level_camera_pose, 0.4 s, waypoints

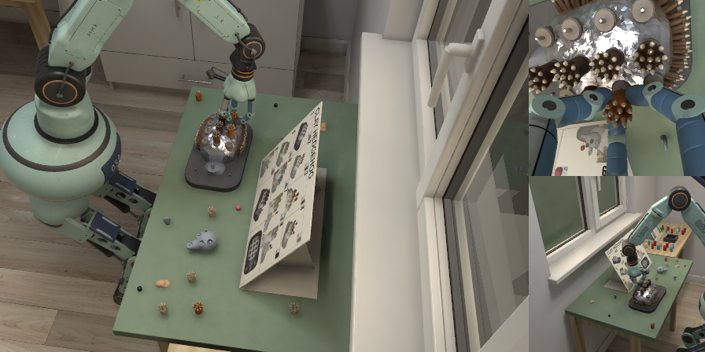R -63 1092 1088, -16 98 -11, 79 19 58, 13, tips 0 -12 145, 15 9 145, -12 7 145. Base. Camera 1210, 2 78 63, 100 -2 0
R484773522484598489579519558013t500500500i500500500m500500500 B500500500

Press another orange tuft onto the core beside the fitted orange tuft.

R484773521484598489579519558000t500515491i476487484m522491486
